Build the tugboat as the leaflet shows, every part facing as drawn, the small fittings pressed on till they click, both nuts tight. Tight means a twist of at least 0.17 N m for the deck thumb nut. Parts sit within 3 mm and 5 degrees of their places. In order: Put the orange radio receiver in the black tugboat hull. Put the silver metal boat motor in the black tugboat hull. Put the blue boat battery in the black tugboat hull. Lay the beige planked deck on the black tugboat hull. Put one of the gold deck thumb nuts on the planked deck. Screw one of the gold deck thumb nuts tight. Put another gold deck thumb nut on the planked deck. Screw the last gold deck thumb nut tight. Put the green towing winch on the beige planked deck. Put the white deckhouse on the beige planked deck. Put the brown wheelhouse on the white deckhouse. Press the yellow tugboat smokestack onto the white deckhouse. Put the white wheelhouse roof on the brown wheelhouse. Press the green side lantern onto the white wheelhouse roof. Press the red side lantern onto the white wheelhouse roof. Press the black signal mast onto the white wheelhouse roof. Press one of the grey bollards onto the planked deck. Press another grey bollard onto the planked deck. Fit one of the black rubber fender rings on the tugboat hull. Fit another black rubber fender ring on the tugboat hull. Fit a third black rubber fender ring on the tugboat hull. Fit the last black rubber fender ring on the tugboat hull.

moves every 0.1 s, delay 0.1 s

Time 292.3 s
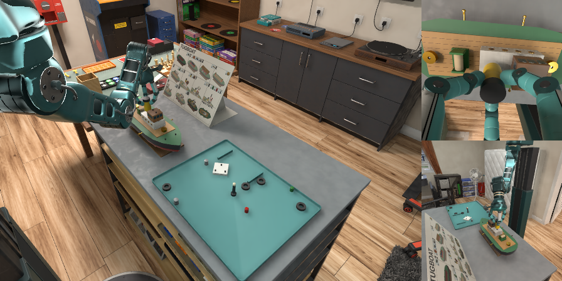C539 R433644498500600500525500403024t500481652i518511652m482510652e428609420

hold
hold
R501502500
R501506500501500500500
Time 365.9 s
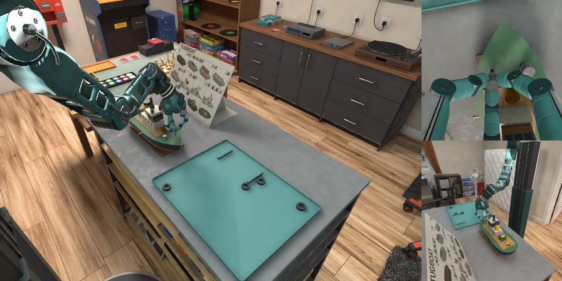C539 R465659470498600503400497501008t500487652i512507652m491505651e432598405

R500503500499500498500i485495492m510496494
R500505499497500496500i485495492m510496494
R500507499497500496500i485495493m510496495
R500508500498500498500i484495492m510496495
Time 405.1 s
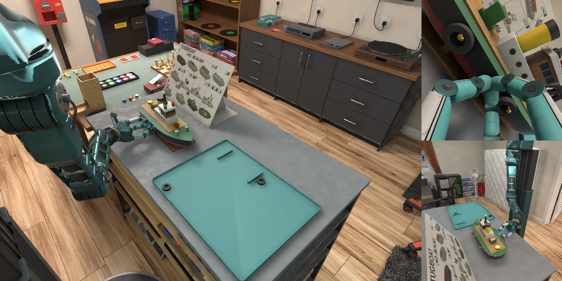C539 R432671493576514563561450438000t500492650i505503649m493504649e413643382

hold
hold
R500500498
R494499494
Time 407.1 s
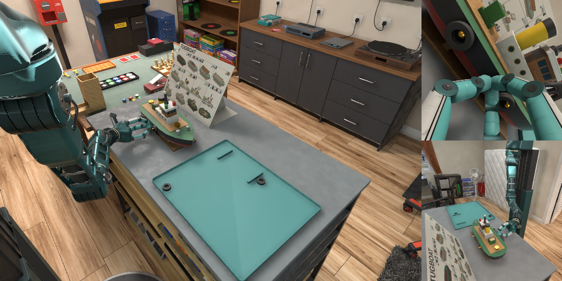C539 R432671491576514563561450438000t500492650i505503650m493504650e413643381

R496500497t500508496i489493493m511494493
R491499493t500503499i495497497m506497497
R486497489t500497501i503502501m498501501
R485494488t500494501i507504502m495503502
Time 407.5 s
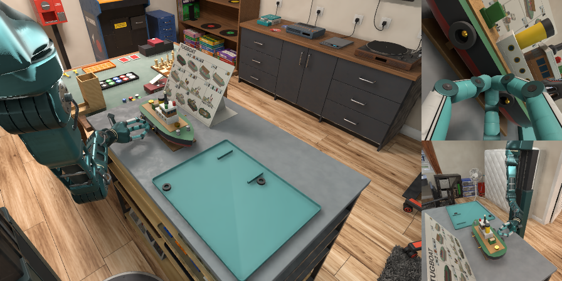C539 R429670490576514563561450438000t500491651i505503650m493504650e413644380

R489487492t500495501m495503502
R496480497499500498500t500496501i505503501m495503501
R500466500495496486500t500492501i508504501m492504501
R501452500491490473500t500488501i511507501m489506501
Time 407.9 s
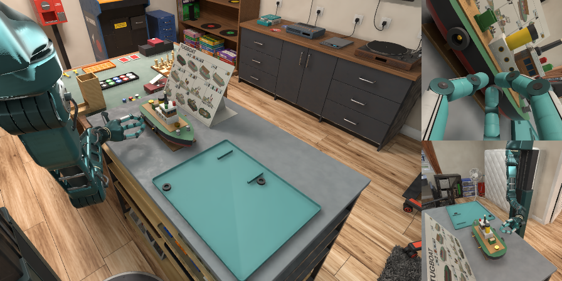C539 R425664487576513563560448439012t500486652i512507652m488507652e412644377

R502441499486486463500t500484500i515509500m486508500
R504436498483484457500t500483500i516509500m484509500
R508440498481482455500t500482500i517510500m483510500
R515448498480481457500t500482500i517510500m483510500
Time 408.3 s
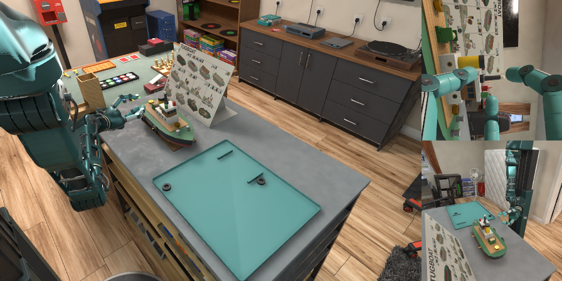C539 R426639487562491578531412465048t500467653i528516652m472516652e414645374

R526460498480480459500t500482500i517510500m483510500
R536472497480480461500t500485500i513508500m487508500
R545483495480480463500t500491500
R553490494479480465500
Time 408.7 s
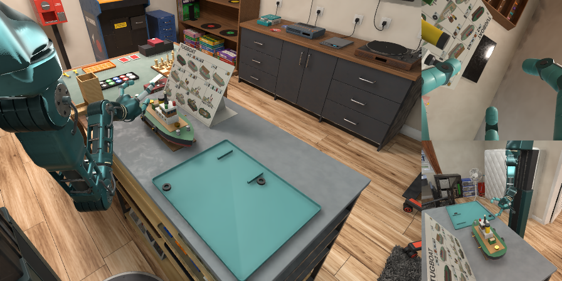C539 R437624486529490595482402495091t500446653i546527653m454527653e418646373

R558495494479479466500
R561497494478478466500
R563498494476477467500
R565498494474475467500
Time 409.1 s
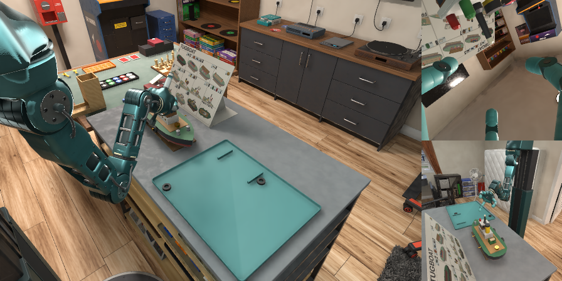C539 R461622483499514599437423511095t500444653i548528653m452528653e428644380

R567498494473474467500
R566501495472472467500
R562506495471471468500
R551516496470470469500
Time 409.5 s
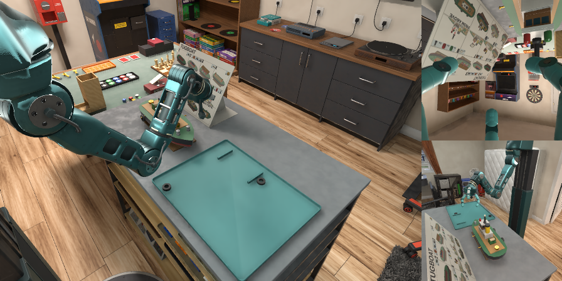C539 R491624479478561576405468498095t500444653i548528653m452528653e455627398

R537530498469469470500
R521546501469468471500
R509557503469468473500
R501561504471469476500
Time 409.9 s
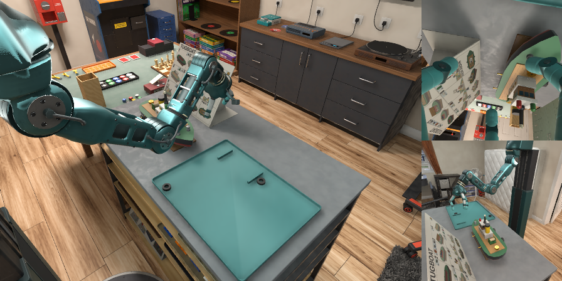C539 R502642478484594530408497461095t500444653i548528653m452528653e459618407

R497557504475472480500
R497543502483480486500
R497528501490488492500
R498514500
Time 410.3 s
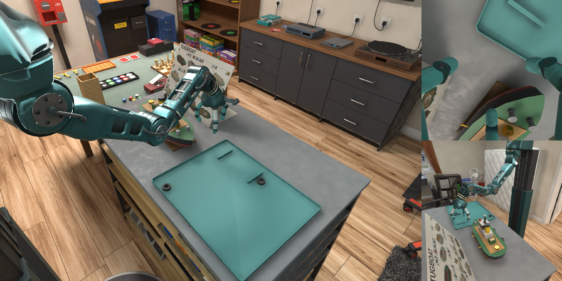C539 R503659478498600502423500436095t500444653i548528653m452528653e455617411

hold
hold
hold
R498508500
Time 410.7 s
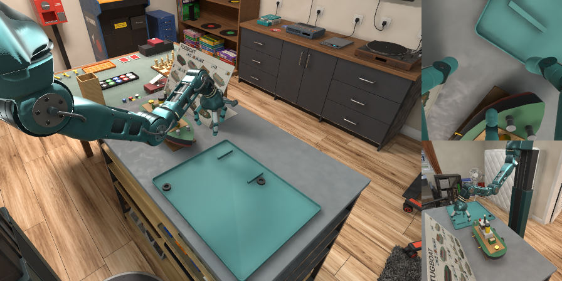C539 R502661478500600500424500435095t500444653i548528653m452528653e454617412

R498515500
R496518499
R494516498
R491510496
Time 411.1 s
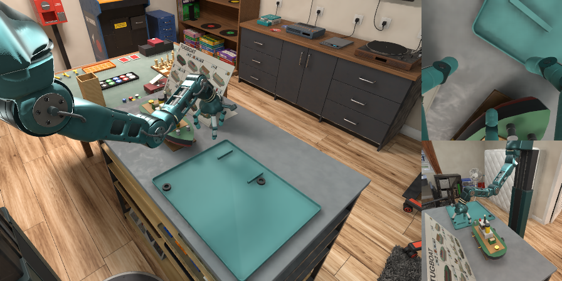C539 R501667477500600500424500435095t500444653i548528653m452528653e453618411

R490503495
R489500493500501499500
R488500492500502500500
R485502489499502501500m496502500
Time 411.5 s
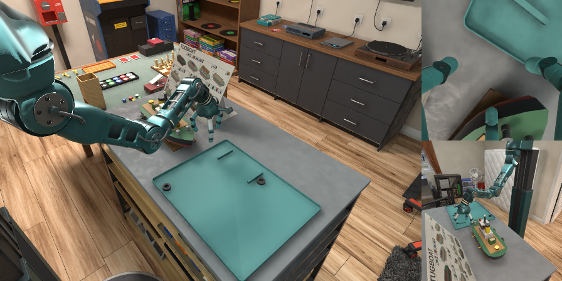C539 R498668476501600501423501436092t500444653i548528653m456526653e451622408

R482503487m492504500
R478504485498501500500m489506500
R474505484498502500500m485509500
R471506484498502500500m481511501
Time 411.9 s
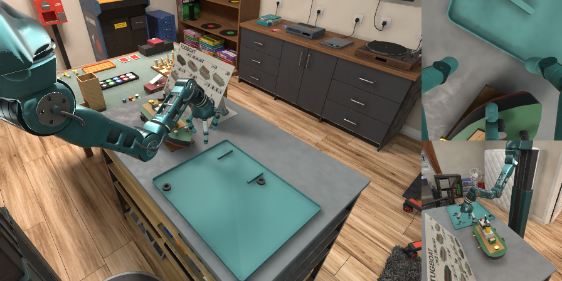C539 R493667471500600502420501439086t500444653i548528653m464521651e447626405

R471506485498502500500m478513501
R471506487498502500500m475514500
R470506488498501501500m473515499
R469506489498501501500m471517499
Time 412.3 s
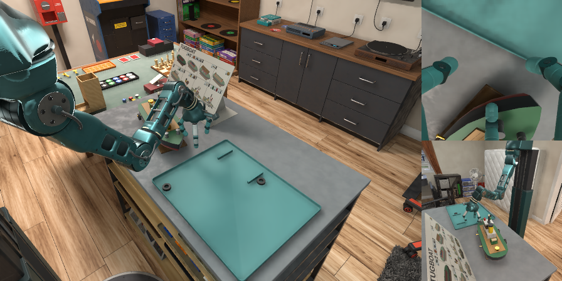C539 R484667465501600501417501444087t500444653i548528653m463521652e441632400

R469506490498502500500m470518498
R469506491499502500500m469518497
R468506493499502500500m469518496
R468506494498502500500m469518495
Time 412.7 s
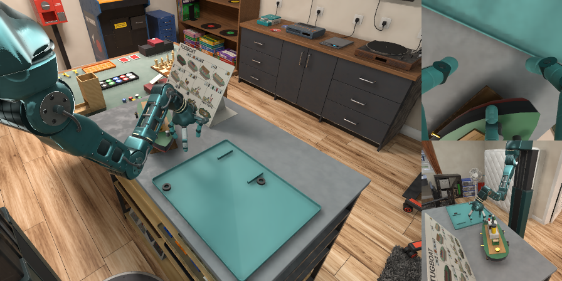C539 R474667461500600502415501447091t500444653i548528653m457525653e436636396

R468505496498503500500m469518495
R468505497498503500500m470517494
R468505498499503499500m471517494
R468505500499502499500
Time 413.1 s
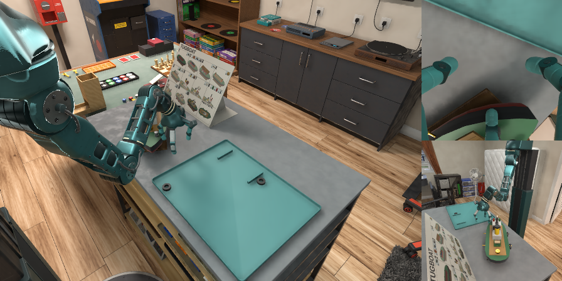C539 R463667457500600501412500452097t500444653i548528653m449529653e430639392

R469504500499503499500m475514494
R472504501498503500500m477513494
R477504502
R482504503499500500500m479512495
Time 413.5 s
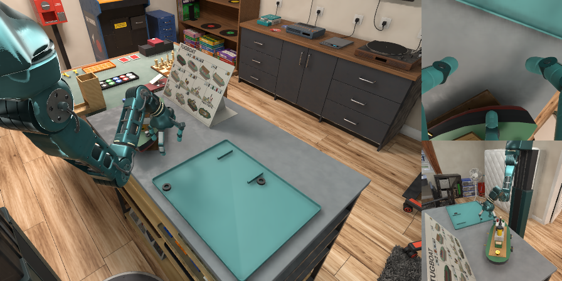C539 R455667456500600501410500456098t500444653i548528653m448530652e426640391

Rm479512495
R492503503499500499500m482510496
Rm484509497
Rm486508497
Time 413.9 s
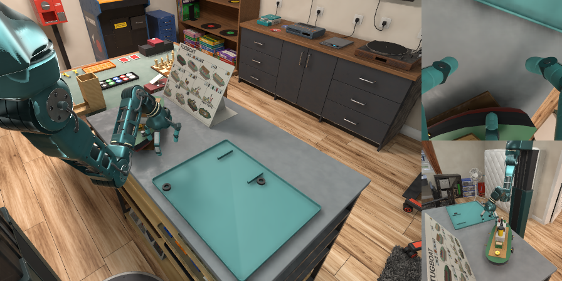C539 R452668456500600501410500456101t500444653i548528653m444532652e426640390

Rm488507498
R497502503m491505498
Rm493504499
Rm495503499
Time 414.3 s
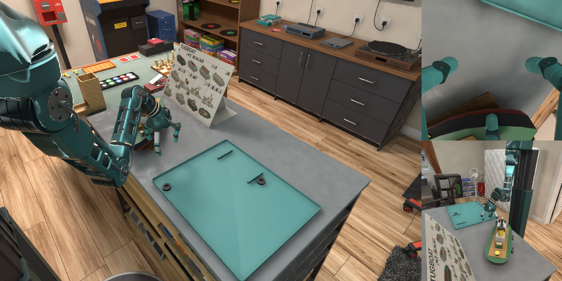C539 R452668457499600501410500456102t500444653i548528653m442533652e425640391

Rm497502499
Rm498501500
Rm499500500
Rm501500500
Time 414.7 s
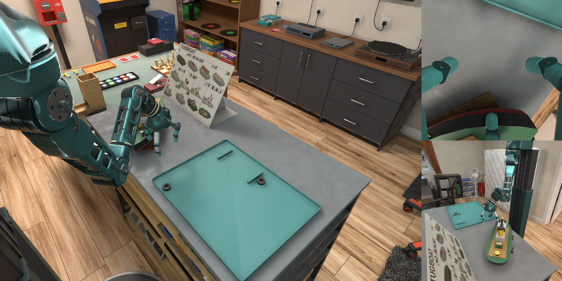C539 R452668457500600501410500456101t500444653i548528653m444532652e425640391

Rm501499500
Rm502499500
R496501500m502499500
R491501500500501500500m503498500
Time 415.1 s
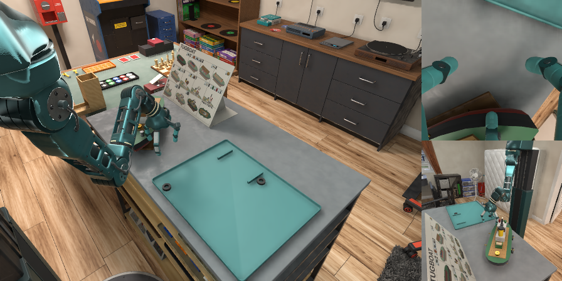C539 R452668457500600500410500456099t500444653i548528653m447531652e425640391

R486501500500502500500m502499500
R483501500
R479502501499501500500
R474503503499502500500m491505501
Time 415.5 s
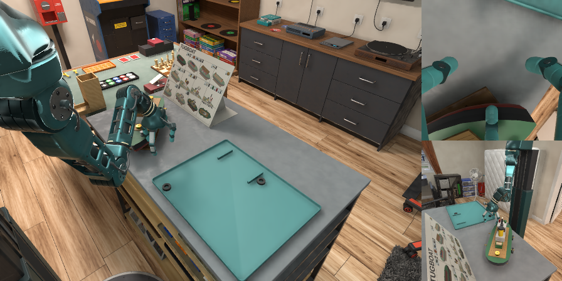C539 R446668457500600501409500459087t500444653i548528653m462522651e423640391

R471504504499502499500m485509501
R468505505499502499500m478513502
R468505507498502500500m473516501
R468505508498502500500m469518500
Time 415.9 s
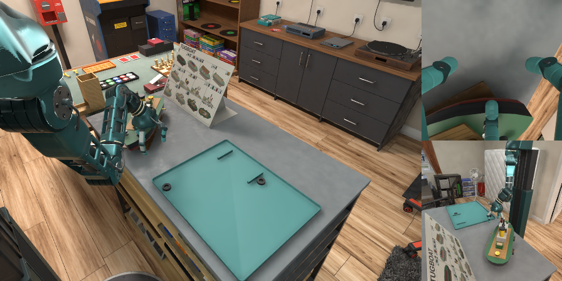C539 R438667458500600502407500463082t500444653i548528653m468518651e420640392

R468506510498502499500m466520499
R469506511499503499500m463521498
R469506512499503499500m461522497
R469505514499503499500m461523496
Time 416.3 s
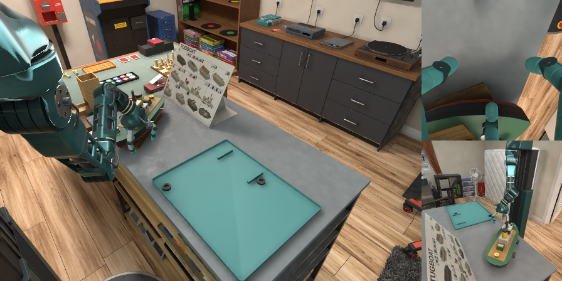C539 R426668460499600501405500467089t500444653i548528653m460523652e415638395

R470505516499503499500m463522494
R473505517499504499500m467519493
R474503517499504499500m474515492
R474502518499504500500m476514493
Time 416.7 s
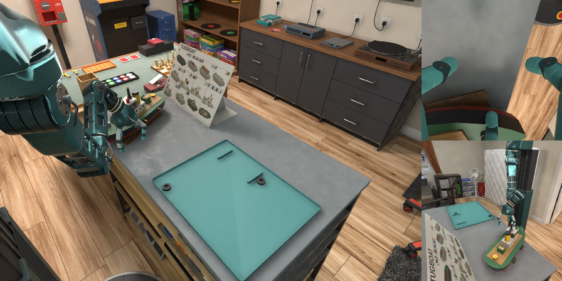C539 R417668463500600501404500471099t500444653i548528653m447531653e412636398

R475502518499504500500m477513493
R477503518500504499500m478513493
R483503515m479512494
hold
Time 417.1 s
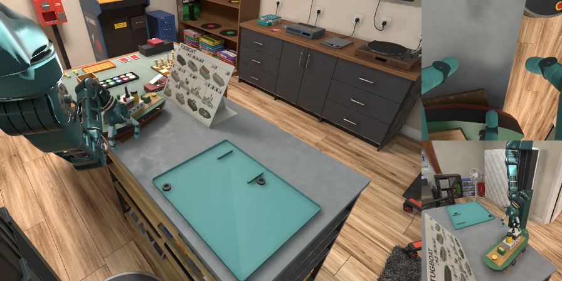C539 R410668467500600501403500475097t500444653i548528653m449530653e408633402

R495502509m478512495
Rm481511495
Rm484510496
Rm486508496
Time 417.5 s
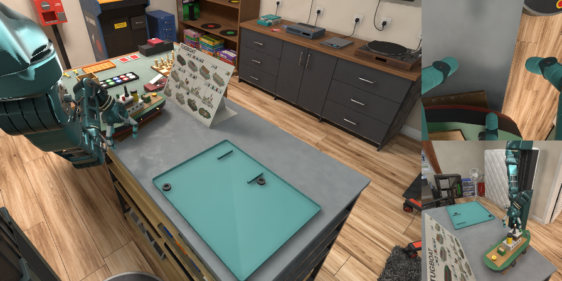C539 R408669468500600501403500475102t500444653i548528653m443533652e407632403

Rm488507497
R499501505m490506498
R502501501m491505498
R506501496m493504499
R506495495m496503499
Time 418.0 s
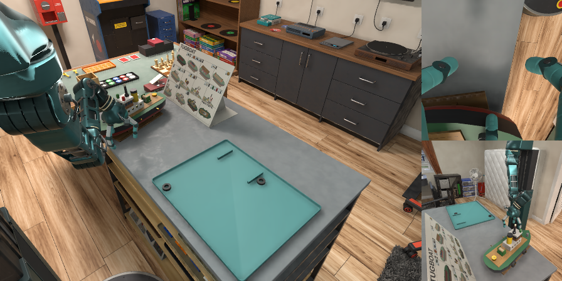C539 R409669467500600501403500475105t500444653i548528653m439535651e407633402

R504487497t500498500i499500500m495503499
R508482491500498500500t500504500i494497500m508495501
R518483482500495500500t500509500i490494500m514492502
R530491470500492500500t500508500i490494500
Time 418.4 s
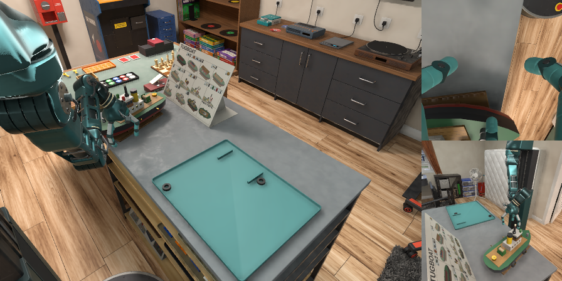C539 R412663464500600501404500473101t500445653i546526653m440535651e408633402

R540501460499491500500i490494500m512493501
R546508454499490500500t500503500i490494500m511494500
R547509453499490500500t500508500i489494500m510494500
R546509453500490499500t500511500i489494500m510494500
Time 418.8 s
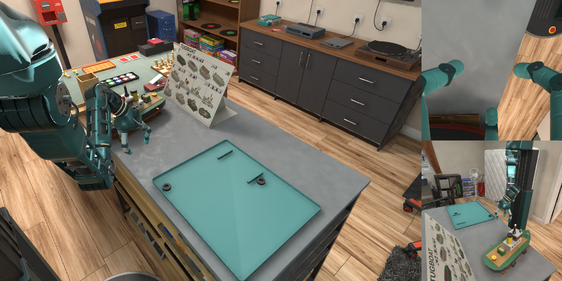C539 R428664448499600500408500461075t500452653i534519653m456526653e416641388

R546509454500489499500t500512500i495497500m510494500
R546509454499489499500t500513500i496498500m510494500
R546509454499490500500t500506500m511494500
R543510456500490500500t500506500m510494500
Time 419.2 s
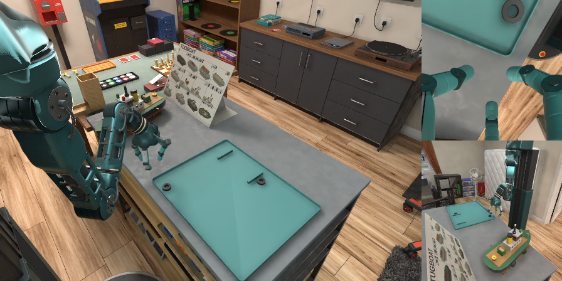C539 R450668425499600500416499446048t500469653i526515653m469518653e421647363

R539511460500491499500t500504499i495497499m504498499
R527513473500493499500t500502500i499500500m501500500
R512516488500496499500t500501500m502499500
R502514498
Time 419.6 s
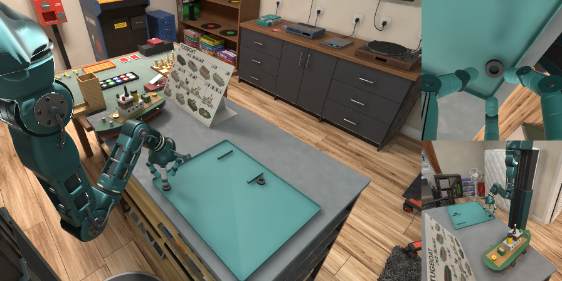C539 R461673413499600500422500437041t500471653i524514652m473516652e417647353

hold
hold
hold
R500506500500499500500
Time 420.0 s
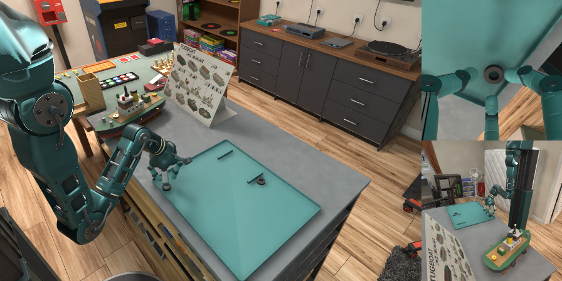C539 R461675414500600500422500437040t500472653i524514653m475514652e417647352

R500512500
R500516500
R500514500t500503500i497498500m502499500
R499509499t500506500i495497500m504497500
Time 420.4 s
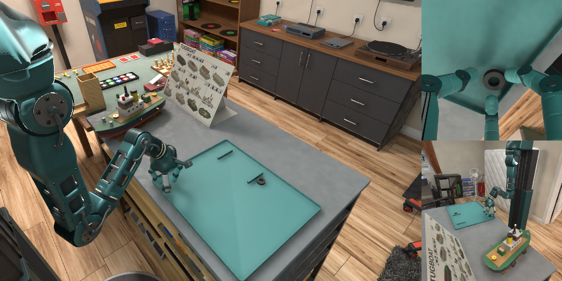C539 R461680414500600500423500436040t500472653i524514653m475514652e416647351

R497503498
Rt500506500i495497500m504497500
R499500499t500506500i495497500m505497500
Rt500503500i499500500m502499500
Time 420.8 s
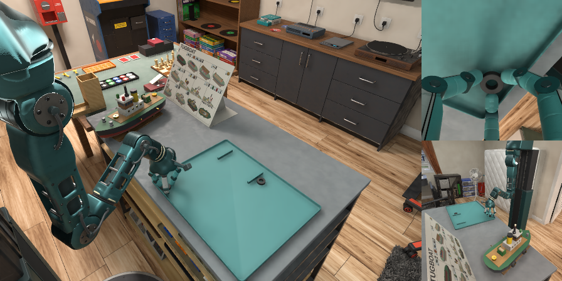C539 R460681413500600500423500436029t500478653i519511653m479512653e415647349

Rt500505498i493496497m507496497
Rt500510495i487493493m513493493
Rt500513493i482490490m517490490
Rm516491491
hold
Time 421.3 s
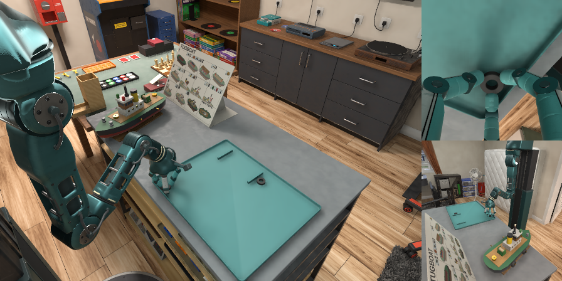C539 R460682413500600500423500436025t500480652i518510652m481511652e415647349

R500498500i484491491
R500491500
R499481502502501502500
R497470509508504509500
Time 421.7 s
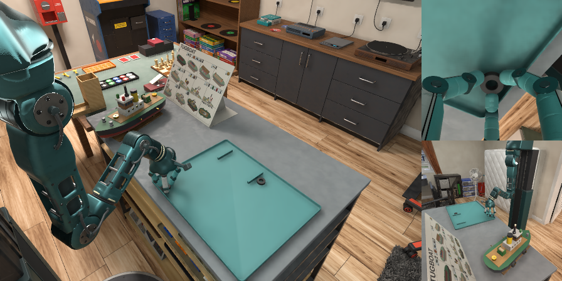C539 R460679413500600500423500436025t500480652i518510652m481511652e415647350

R494464520515507516500
R487472538517509520500
R481487554516509523500
R477496562514509524500
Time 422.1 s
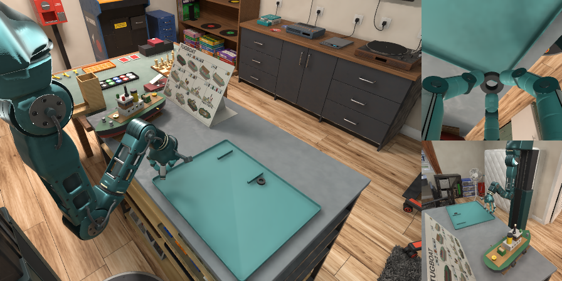C539 R457668422482597519418496443025t500480652i518510652m481511652e419647357

R477497563512509525500
R476497564510509526500
R476497564508510528500
R476497564506510528500
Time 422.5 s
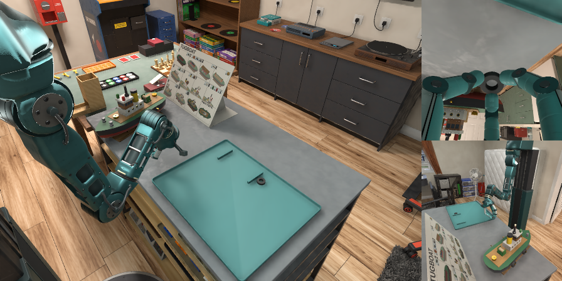C539 R447665449454580539416475451025t500480652i518510652m481511652e427646369

R476497564503510528500
R476498564500510528500
R476499564498510528500
R477501560496509527500
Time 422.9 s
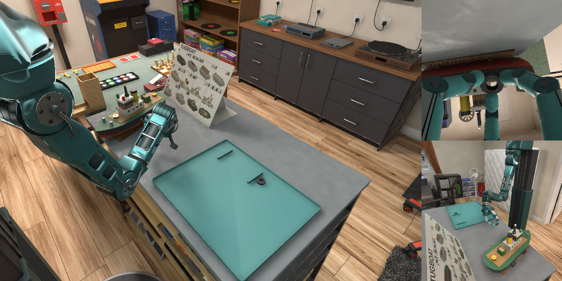C539 R436663476433554550426445461025t500480652i518510652m481511652e433641384

R479504553494509524500
R487511533494507518500
R495517513496505511500
R500514501498503505500
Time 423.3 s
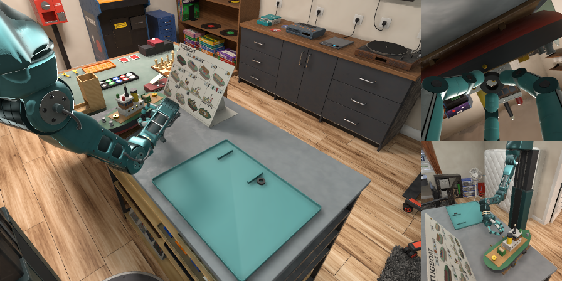C539 R428664497423533555446420472025t500480652i518510652m481511652e437633399

R500506499499501501500
hold
R500501500
hold
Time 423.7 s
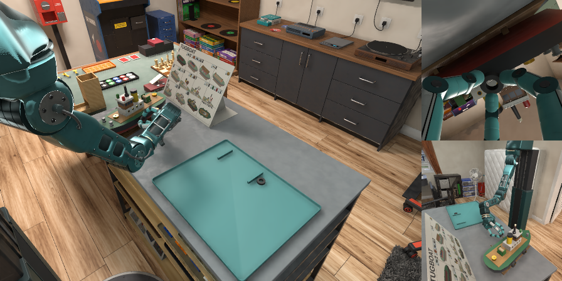C539 R428668497423530556449417475025t500480652i518510652m481511652e438633400

hold
hold
hold
hold
